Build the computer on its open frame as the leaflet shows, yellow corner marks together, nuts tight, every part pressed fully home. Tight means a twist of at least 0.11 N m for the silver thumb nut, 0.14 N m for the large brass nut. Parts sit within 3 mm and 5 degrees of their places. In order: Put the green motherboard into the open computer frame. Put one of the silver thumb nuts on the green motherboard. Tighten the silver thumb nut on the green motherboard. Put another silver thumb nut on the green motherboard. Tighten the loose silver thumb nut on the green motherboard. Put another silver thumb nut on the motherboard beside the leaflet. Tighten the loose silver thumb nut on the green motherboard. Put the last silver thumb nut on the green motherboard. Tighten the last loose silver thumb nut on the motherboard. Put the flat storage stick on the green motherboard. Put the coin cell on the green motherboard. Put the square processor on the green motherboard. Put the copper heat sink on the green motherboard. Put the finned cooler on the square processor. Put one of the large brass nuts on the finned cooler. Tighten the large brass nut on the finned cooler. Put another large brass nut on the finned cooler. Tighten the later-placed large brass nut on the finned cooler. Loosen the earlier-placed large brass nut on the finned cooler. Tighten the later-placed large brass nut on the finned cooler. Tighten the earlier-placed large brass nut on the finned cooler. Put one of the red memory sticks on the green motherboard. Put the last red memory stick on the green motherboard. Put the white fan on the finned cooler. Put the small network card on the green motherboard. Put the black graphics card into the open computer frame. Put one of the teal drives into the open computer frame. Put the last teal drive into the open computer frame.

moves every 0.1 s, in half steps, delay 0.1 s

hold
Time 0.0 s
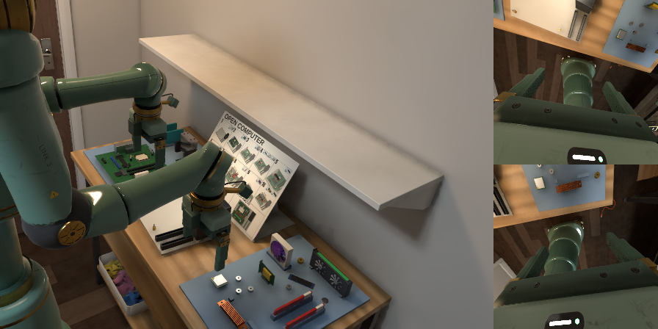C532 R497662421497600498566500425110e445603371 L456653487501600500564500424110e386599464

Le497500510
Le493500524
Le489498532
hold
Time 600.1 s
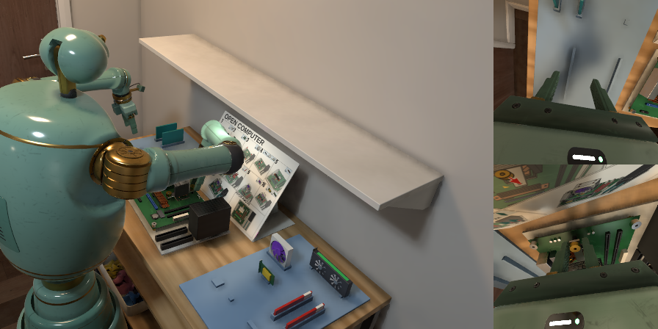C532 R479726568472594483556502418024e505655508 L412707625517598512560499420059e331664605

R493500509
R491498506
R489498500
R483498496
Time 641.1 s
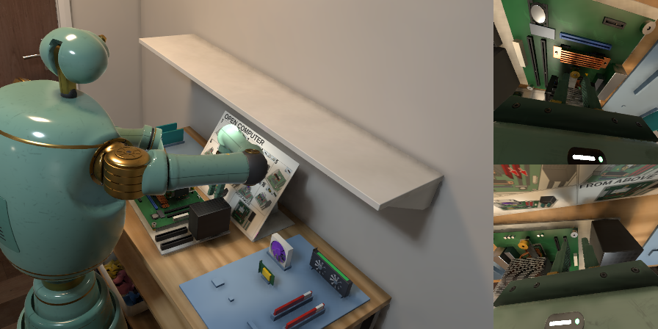C532 R497718546478596481571502429024e520647487 L455723559523596516445499584024e387692586

hold
L500500500
hold
hold
L500500500500502500500
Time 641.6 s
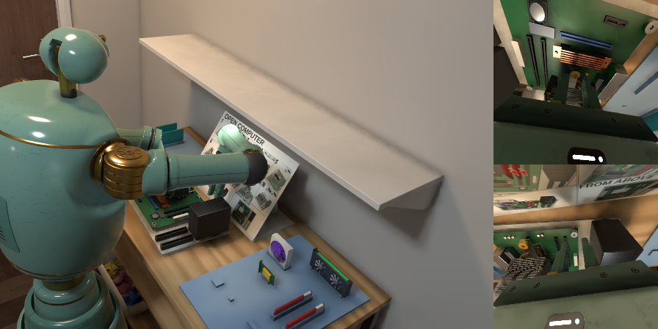C532 R497718546478596481571502429024e520647487 L455723559523596516445500584024e387692586

L502502499500506500504
L503506501500512500500
L503510501499516498500
L503510501499518498497
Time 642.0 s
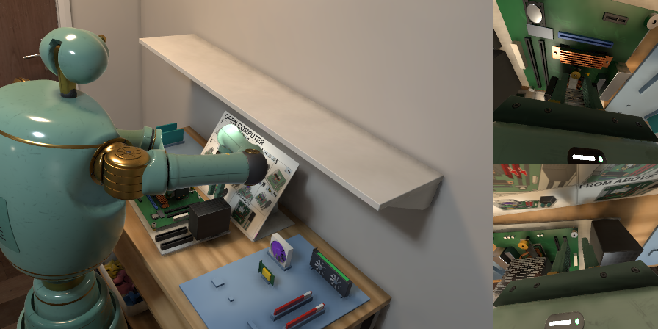C532 R497718546478596481571502429024e520647487 L456724560524596514451500587028e386692586

L503508501499518498500
L500508500500520500500
L499506498500520500500
L500506500500520500500e488506498
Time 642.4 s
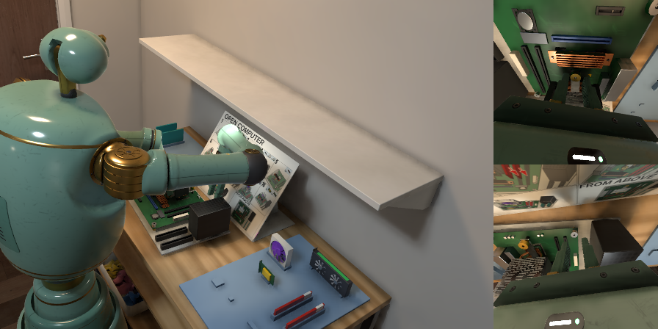C532 R497718546478596481571502429024e520647487 L457726560526596510464500593025e384694586

L500506500500522500500
L500504500500522500500
L500504500500520500500
L499504498499514498500
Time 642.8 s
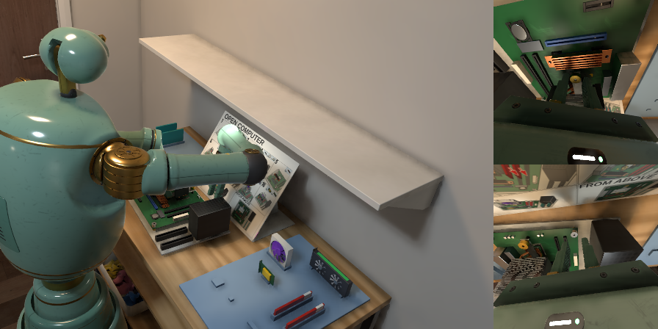C532 R497718546478596481571502429024e520647487 L458728560528596506480500598025e381694586

L499502498499510498500
L499500498500506500500
hold
hold
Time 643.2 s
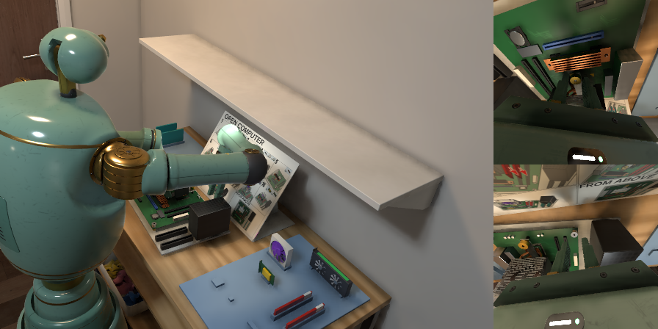C532 R497718546478596481571502429024e520647487 L458728560528596503486500599025e380694586

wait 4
L497500499
L497502499
hold
hold
L498500501500500500475
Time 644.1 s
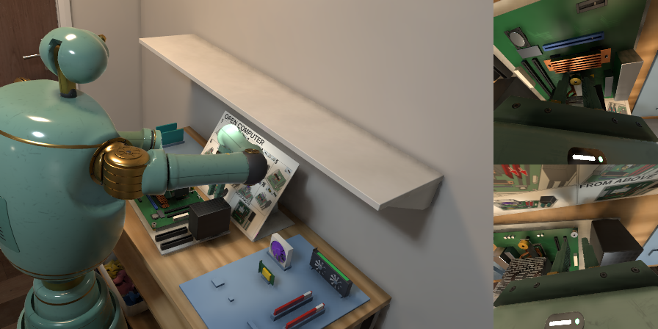C532 R497718546478596481571502429024e520647487 L458729560528596503486501599025e380695586

hold
hold
hold
hold
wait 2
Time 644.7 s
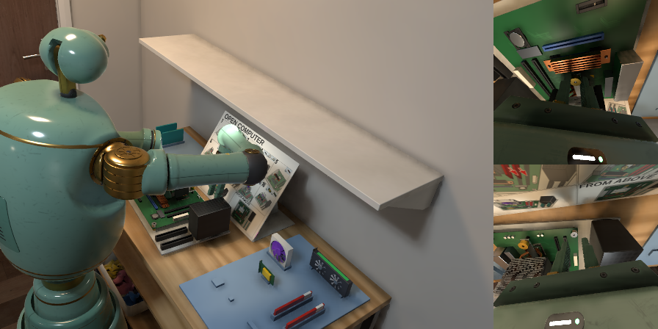C532 R497718546478596481571502429024e520647487 L458729560528596503486501599019e380695586

hold
L500498500500494500500
L500498500500486500500
L500498500500478500500
L500498500502472499500
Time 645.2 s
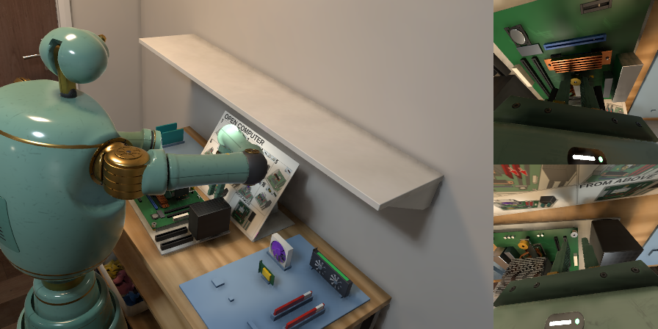C532 R497718546478596481571502429024e520647487 L458729560528596505479501598019e380695586

L500498500502470499500
L500498500500470500500e510508487
L499498498500470500500
L499498498500472500500
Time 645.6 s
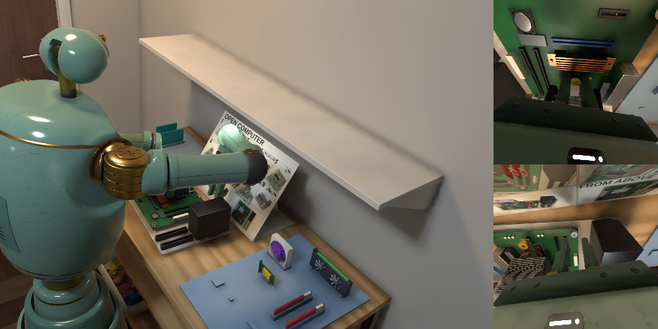C532 R497718546478596481571502429024e520647487 L457729560526596512458500591018e383696584

L500500500500478500500
L500500500500484500500
L500500500500490500500
hold
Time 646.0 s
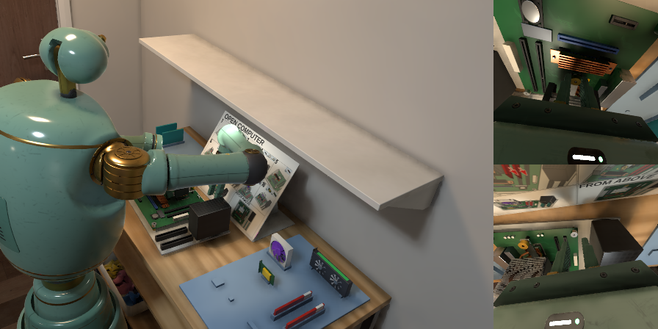C532 R497718546478596481571502429024e520647487 L456729560524596516445500583018e385696583

hold
L499500498500494500500
L499498498500486500500
L499498498500478500500
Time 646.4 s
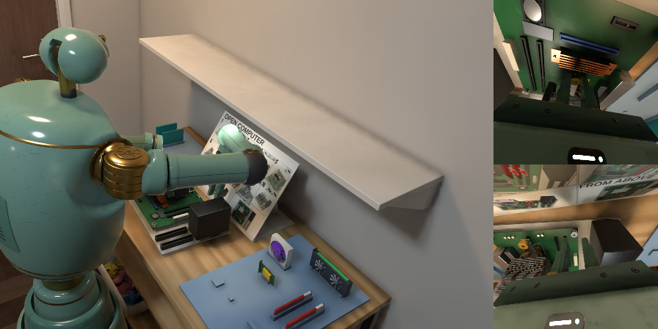C532 R497718546478596481571502429024e520647487 L456729559523596517442500581018e385696582

L500498500499472498500
L500498500499470498500
L500498500500470500500
L500498500500470500500e512502487
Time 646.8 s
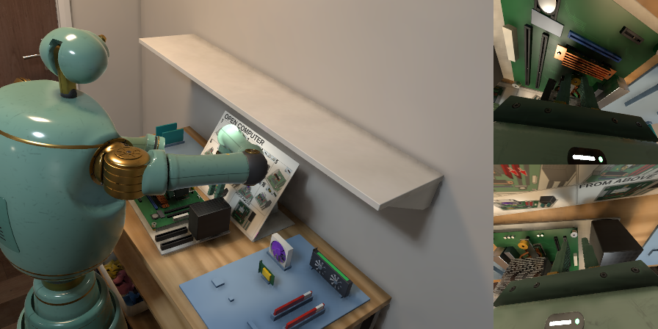C532 R497718546478596481571502429024e520647487 L456729559519596521427500568018e387696581

L499498498499470498500
L499498498499476498500
L499500498500482500500e512488508
hold
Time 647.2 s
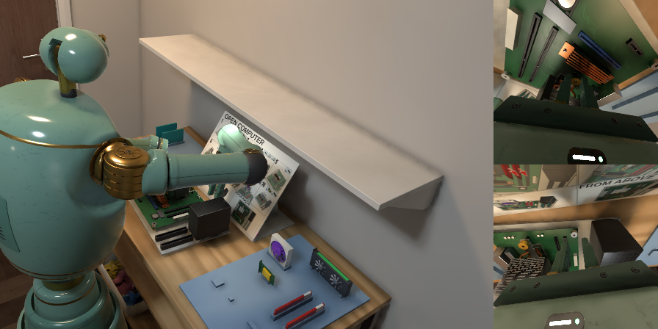C532 R498718546478596481571502429024e520647487 L455729559515596524415500553018e390696579

hold
hold
L499500498500500500514
L499500498499500498506
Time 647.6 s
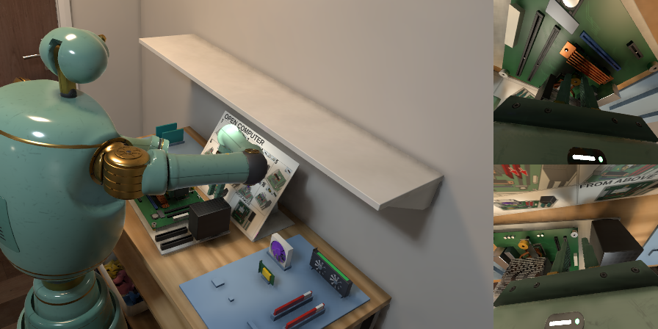C532 R497718546478596481571502429024e520647487 L455729558514596524414500550020e391694580

hold
hold
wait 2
L500498500500502500500
L500498500500508500500
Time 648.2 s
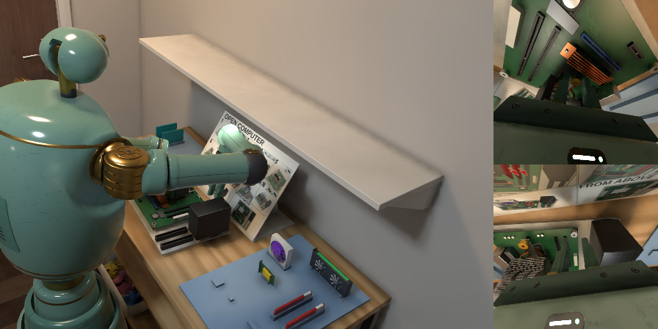C532 R497718546478596481571502429024e520647487 L455729558515596524414501550024e391695580

L500498500500518500500
L497498499500524500500
L498498501500528500500
L500500500500530500500
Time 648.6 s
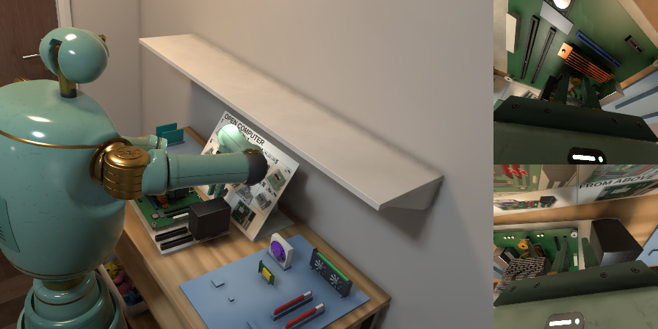C532 R497718546478596481571502429024e520647487 L455729559518596522420501560024e389695581

L500500500500530500500
L499498498500530500500
L499498498502526499500
L500498500500520500500
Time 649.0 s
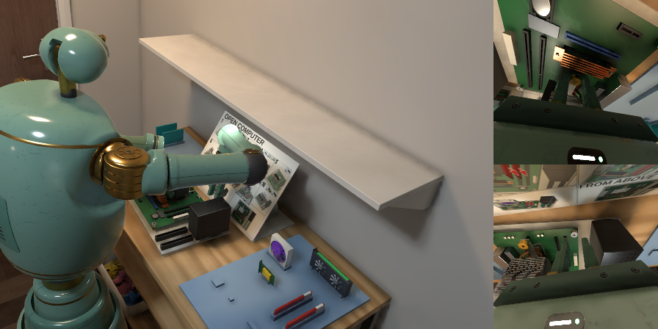C532 R497718546478596481571502429024e520647487 L456729559522596518436501577024e386695583

L500500500500512500500
hold
L499498498
L499498498
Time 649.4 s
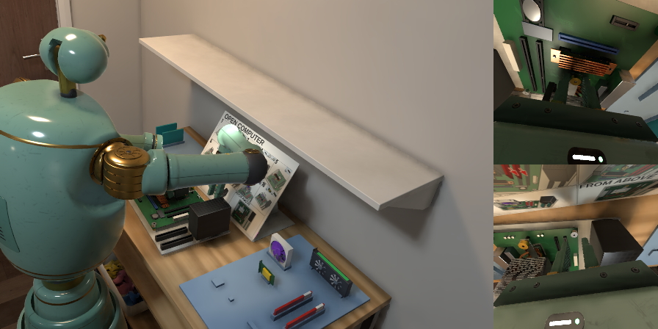C532 R497718546478596481571502429024e520647487 L456729559524596516444500583024e385695584

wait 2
L503500501
L503498503
L506498504
L505500502
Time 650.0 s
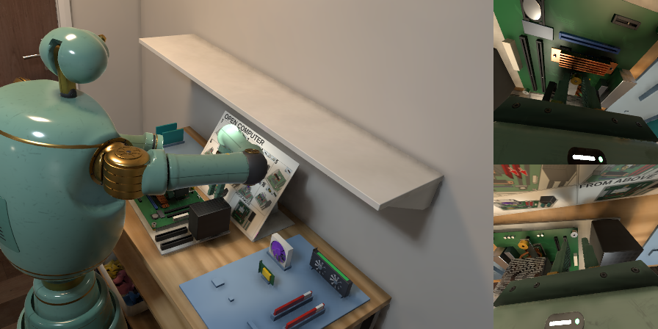C532 R497718546478596481571502429024e520647487 L457729560524596516444500583024e385694584

L506500498
L505498491
L501498491e501506493
L497498493
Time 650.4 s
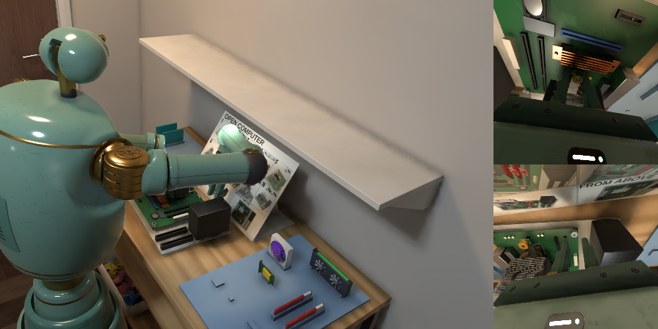C532 R497718546478596481571502429024e520647487 L458729560524596516444500583025e387694583

L494498490
L489498487
L488498485
L491498488
